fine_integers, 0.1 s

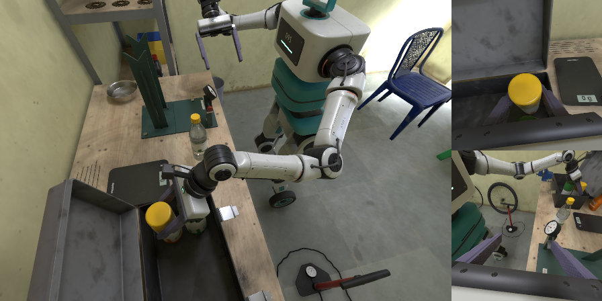R 384 -45 238, -12 74 -67, 99 9 -7, 128. L 681 504 127, 66 9 -75, 13 -99 0, 65. Camera 554 710 673, -14 -58 -80, -97 22 1
38391,-4469,23816,-16417,-17461,-6569,12800,68149,50376,12730,-28886,-1938,-10947,6495

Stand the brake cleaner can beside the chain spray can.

38383,-4480,23824,-16416,-17460,-6571,12800,68151,50375,12630,-28893,-1936,-10935,7995
